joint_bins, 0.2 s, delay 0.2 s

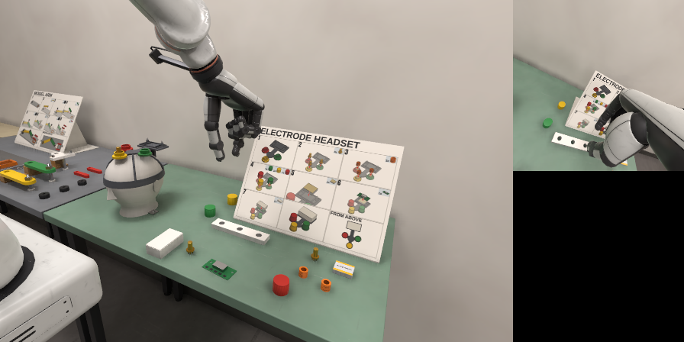R joints 16 -7 132 -1 21 -10, 538 -105 1011, 0 1 -100, 97 -25 0, 14, tips 21 42 177, 21 92 179, 9 62 106, -14 57 94, -30 55 84. Torso joints 531. Base. Camera -18 -454 1210, 84 41 -36, 45 -89 4

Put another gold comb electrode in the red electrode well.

147 149 115 175 129 64 27 128 128 128 128 128 128 128 128 128 128 128 128 128 128 128 128 128 128 128
